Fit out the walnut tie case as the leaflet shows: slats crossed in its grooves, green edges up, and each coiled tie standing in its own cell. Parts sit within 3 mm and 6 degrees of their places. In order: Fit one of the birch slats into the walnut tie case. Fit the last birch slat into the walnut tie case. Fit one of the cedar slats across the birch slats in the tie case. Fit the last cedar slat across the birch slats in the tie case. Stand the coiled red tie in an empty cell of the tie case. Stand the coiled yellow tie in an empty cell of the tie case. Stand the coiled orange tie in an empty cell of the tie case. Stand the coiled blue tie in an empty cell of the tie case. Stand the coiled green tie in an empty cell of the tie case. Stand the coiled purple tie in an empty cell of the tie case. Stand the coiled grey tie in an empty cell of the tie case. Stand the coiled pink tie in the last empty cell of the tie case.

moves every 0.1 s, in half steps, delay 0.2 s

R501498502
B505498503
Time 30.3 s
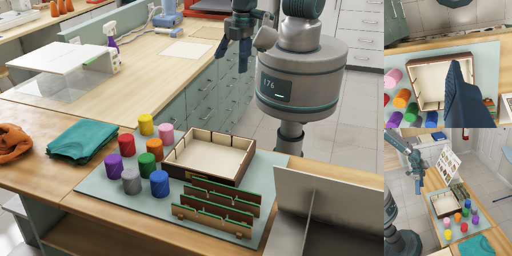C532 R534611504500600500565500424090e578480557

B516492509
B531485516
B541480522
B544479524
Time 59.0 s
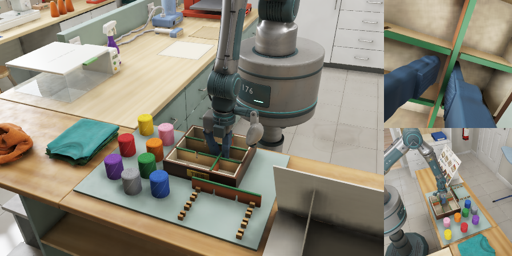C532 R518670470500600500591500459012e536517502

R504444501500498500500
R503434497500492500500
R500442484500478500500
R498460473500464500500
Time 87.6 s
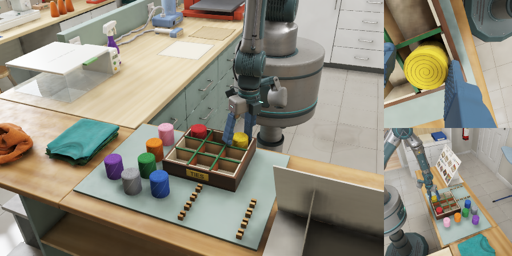C532 R538659485500600500588500547064e549502510

R455468499
R422484497
R401494500
R392498502
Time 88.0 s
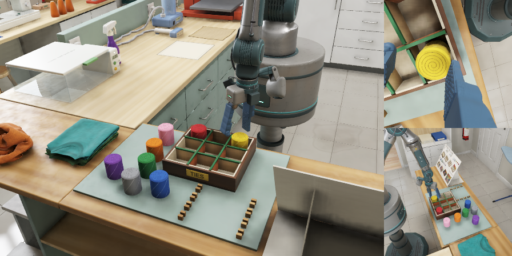C532 R532652485500600500588500547064e545499516

R392498502
R392500502
R392498502
R391498498
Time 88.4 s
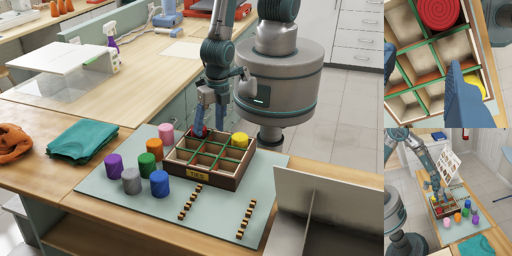C532 R509652485501600500588499547064e532503519

R391498498
R395498499
R408498498
R426498498
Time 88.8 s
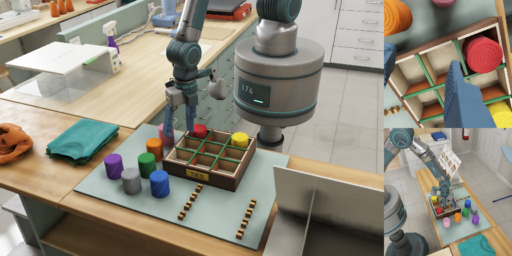C532 R486652484501600500588499547064e521509522

R449500500
R471502501
R487500501
hold
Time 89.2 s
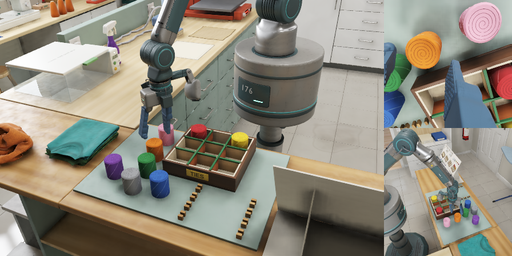C532 R471653484501600500588499547064e515513523

hold
hold
hold
hold
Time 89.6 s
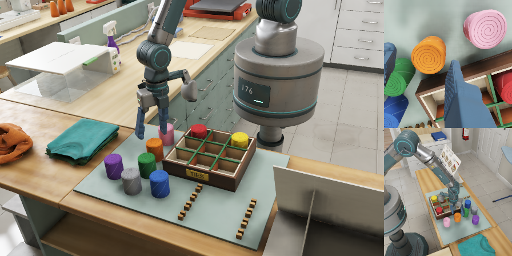C532 R470653484500600500588500547064e515513523

R504498499
hold
hold
hold
R502508500
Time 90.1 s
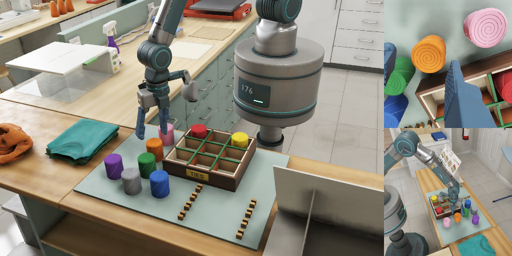C532 R470653484500600500588500547064e515513522

R502520500
R500534500
R498540500
R498532501
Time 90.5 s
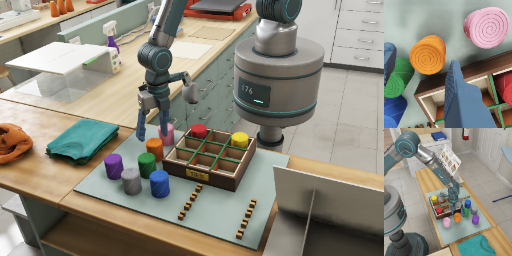C532 R470656484500600500588500547064e513516521

R498518501
R500508500
hold
hold
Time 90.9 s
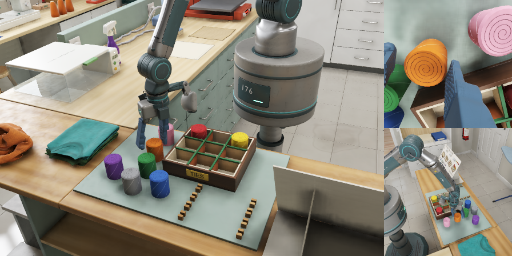C532 R469663484500600500588500547064e511520519

R502498500500500500480
hold
hold
hold
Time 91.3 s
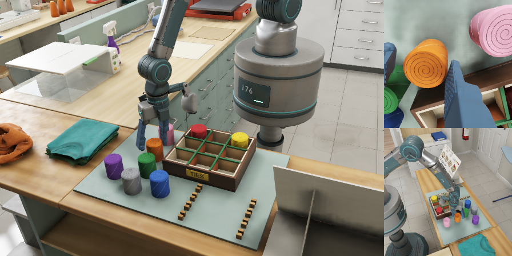C532 R469663483500600500588500547053e511520519

hold
hold
R501482502500500500492
R503464503
R513434505
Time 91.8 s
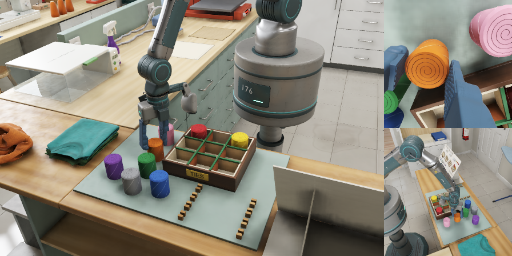C532 R470663484500600500588500547051e511519520

R529414509
R550410513500496500500
R570424515500494500500
R591446516500494498500
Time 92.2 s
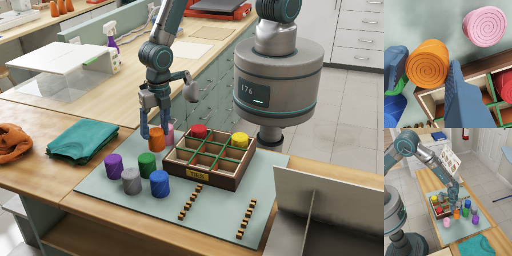C532 R473648485500600500588500547051e520507525

R603468517502494499500
R607486518502492499500
R606494520500492498500
R608504523499492498500
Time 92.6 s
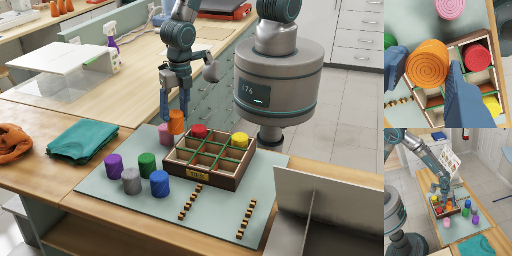C532 R493638488499600500586500552051e533496529

R606514520500492498500
R591526516500492498500
R567532511
R537530507
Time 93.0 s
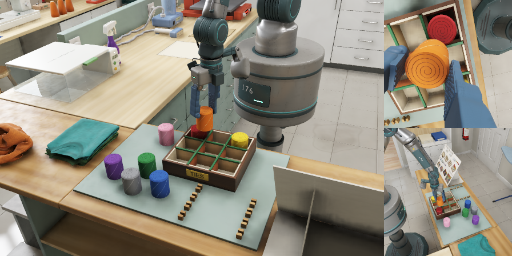C532 R515640492499600500582500557051e542492528

R513522505
R503512505500498500500
hold
hold
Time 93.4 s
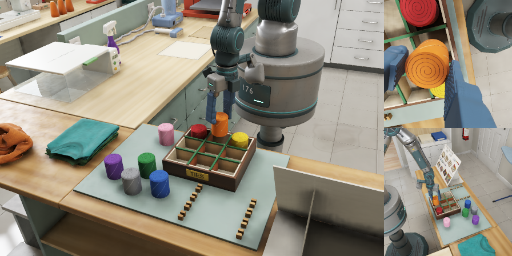C532 R522647493500600501582499558051e542495524

hold
hold
hold
R500498502
R499498504
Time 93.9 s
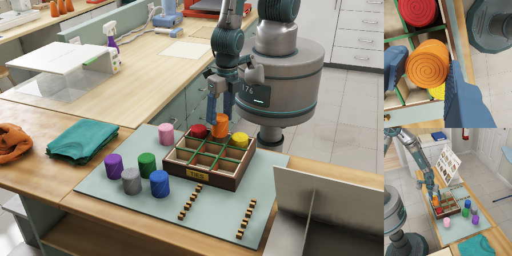C532 R522647493500600501581500558051e542495524

hold
R500498502
hold
hold
R501510502
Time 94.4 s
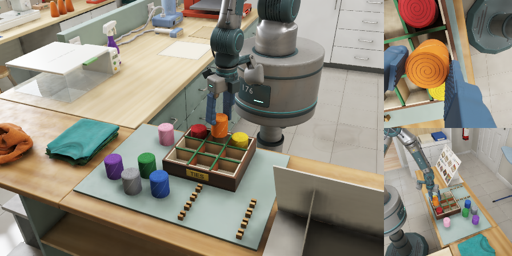C532 R521647493500600500581500558051e542495524

R501526502
R500544502
R500552502
R501544502
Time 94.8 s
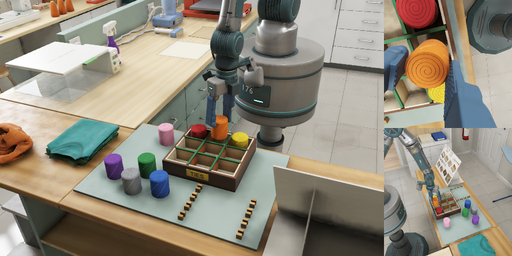C532 R521651493500600501581500558051e539499520

R501528502
R500510502
hold
hold
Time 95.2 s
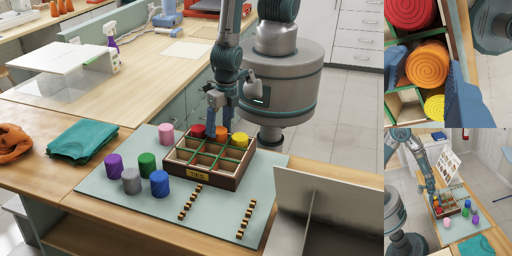C532 R521660493500600501581500558051e536504515

R501498502
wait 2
R500502502
R500506500
R500504500
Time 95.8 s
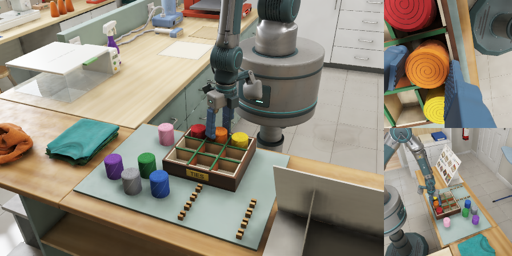C532 R521660493500600501581500558051e536504515

R500500500498500500515
R500500502498500500513
hold
hold
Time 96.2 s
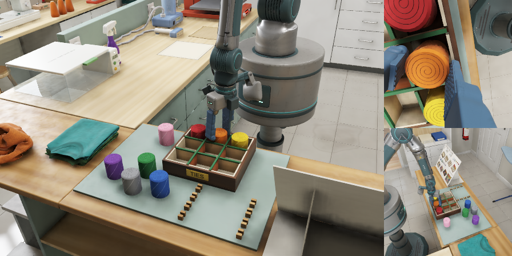C532 R521661493500600500581500558061e535505514

hold
hold
R503484503
R503470503
R502460500
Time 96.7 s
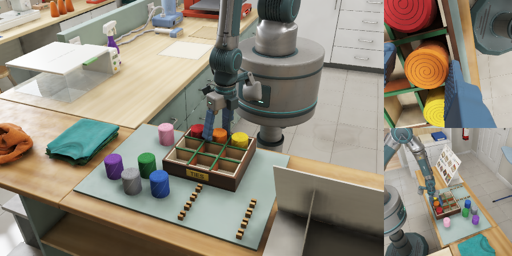C532 R521661493500600500581500558064e536504515

R493458494
R472470470
R451484447
R437494431
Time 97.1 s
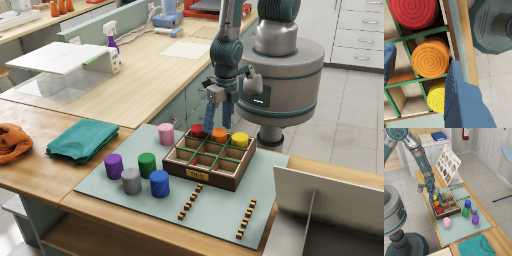C532 R520653491500600500581500558064e538499519

R432494423
R430494423
R431496421
R430498419
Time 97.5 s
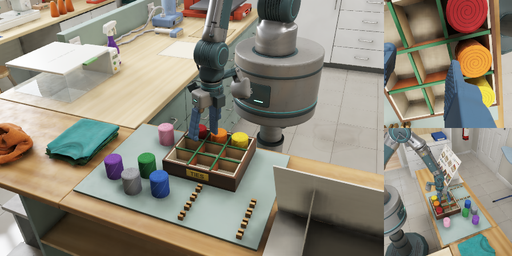C532 R506652476501600500581499558064e533506515

R431498419
R431500421
R432502425
R440502436500502502500
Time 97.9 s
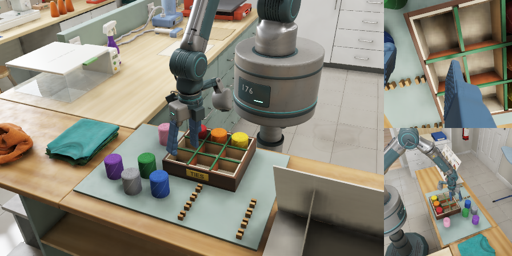C532 R491652459501600501581499558064e527517508

R451502449
R467502465
R480502481
R492500492
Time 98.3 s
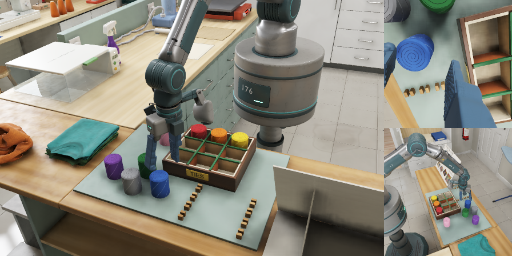C532 R479653445501600501582499558064e522527503

hold
hold
hold
hold
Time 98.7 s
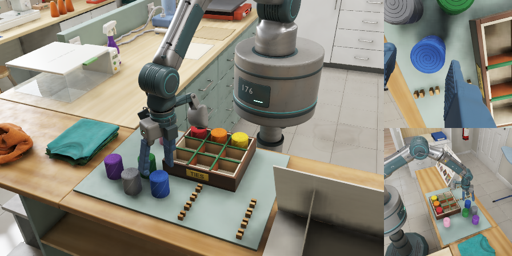C532 R477653443500600501582499558064e522528503

R500508502
R500520502
R500534502
R500538502
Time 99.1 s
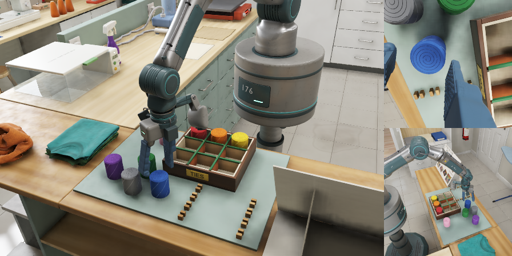C532 R477656443500600501582500558064e521530502

R500532502
R498520500
R498506500
R500500502
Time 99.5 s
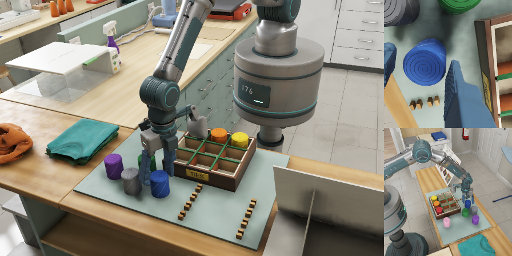C532 R476663443500600501582499558064e520535500

hold
R501498502498500500480
hold
R500498502500500500500
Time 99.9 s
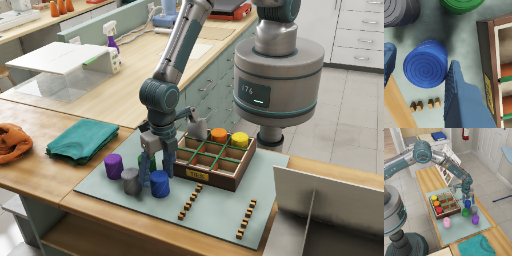C532 R476663443500600500582500558063e519535500

hold
hold
R501498502500500500492
hold
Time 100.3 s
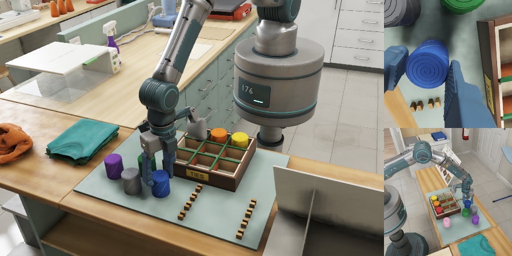C532 R476663443500600500582499558051e519535500

hold
hold
hold
R503498503
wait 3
R501484502
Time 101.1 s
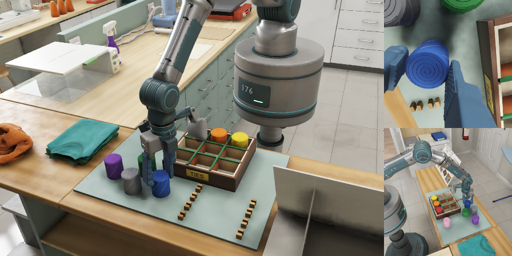C532 R476663443500600500582500558051e519535500

R505466505500502500500
R520444509500512502500
R542430514500524500500
R564436524500538500500
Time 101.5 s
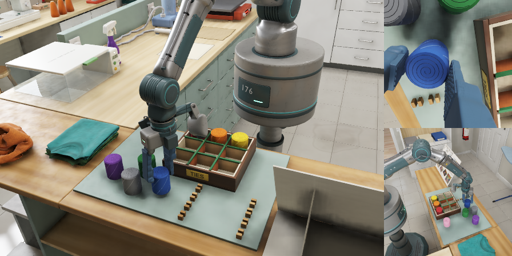C532 R478657444500600500584500555051e522530502

R580454534500550500500
R590472537500556498500
R592482537500558498500
R594492538500558498500
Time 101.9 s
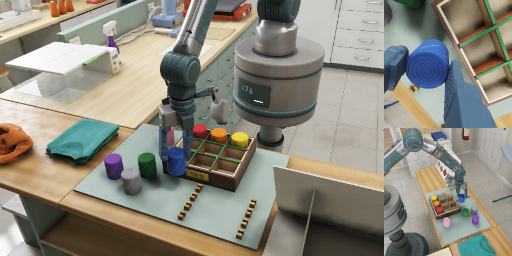C532 R494647449499600500597501523051e531515506

R596496538500560498500
R596500538500560498500
R594502538500558500500
R584500533500550500500
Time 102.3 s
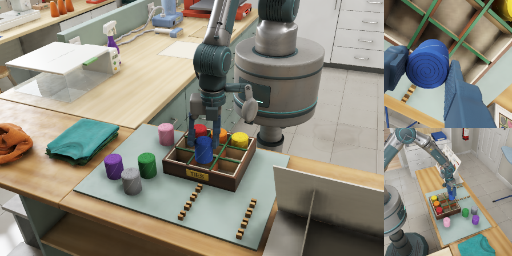C532 R514647457500600500598500479051e541507509

R569498528500540498500
R547498520500528498500
R528500513500518498500
R513500507
